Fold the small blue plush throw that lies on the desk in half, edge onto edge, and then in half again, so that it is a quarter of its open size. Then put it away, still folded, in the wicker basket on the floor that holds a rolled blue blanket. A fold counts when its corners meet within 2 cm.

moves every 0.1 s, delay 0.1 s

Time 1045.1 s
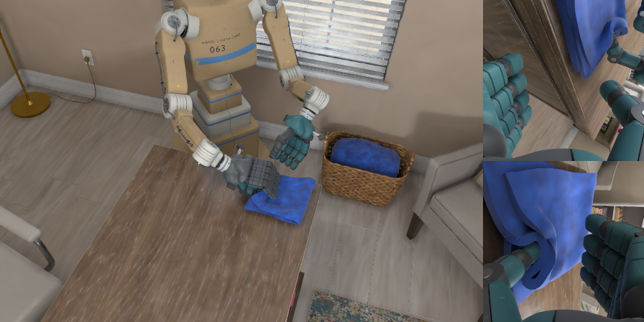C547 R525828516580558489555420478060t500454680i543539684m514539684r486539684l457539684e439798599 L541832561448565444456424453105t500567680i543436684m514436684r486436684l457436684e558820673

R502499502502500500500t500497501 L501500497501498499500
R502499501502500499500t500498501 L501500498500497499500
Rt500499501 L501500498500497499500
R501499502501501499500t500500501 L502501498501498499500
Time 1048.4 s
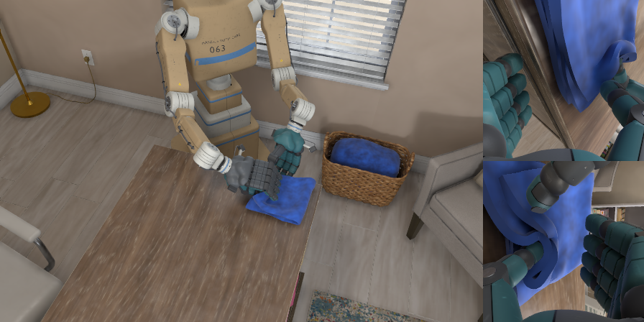C547 R526828515581558491555420474056t500458681i543539684m514539684r486539684l457539684e441795598 L534840546459571442459429442105t500567680i543436684m514436684r486436684l457436684e548814664

L501507501
L501507501
L501506501
L500505501
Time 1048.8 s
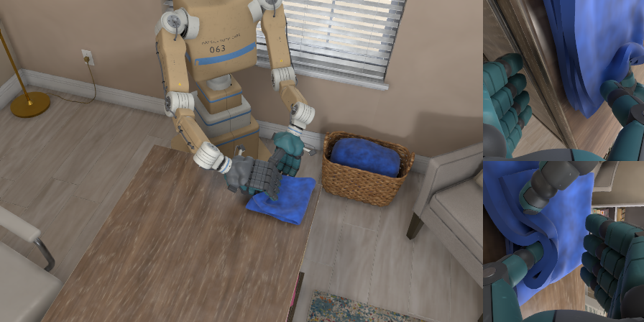C547 R526828515581558491555420474056t500458681i543539684m514539684r486539684l457539684e441795598 L534844545459571442459429442105t500567680i543436684m514436684r486436684l457436684e548814665

Rt500499499 L500504502
L500504503
L500502504
Rt500499500 L500500506
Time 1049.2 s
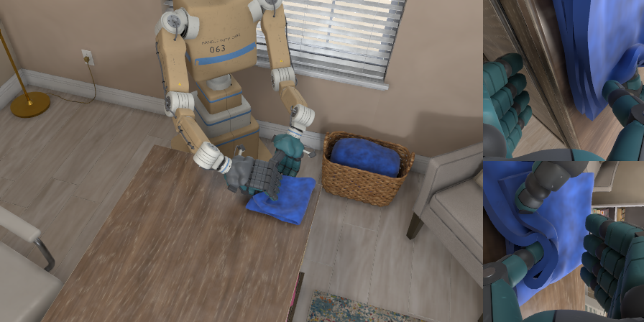C547 R526828515581558491555420474055t500458680i543539684m514539684r486539684l457539684e441795598 L534846545459570442459429443106t500568680i543436684m514436684r486436684l457436684e548815665

L501500508
L501500508
L501500508501500500500
L501499508t500497501
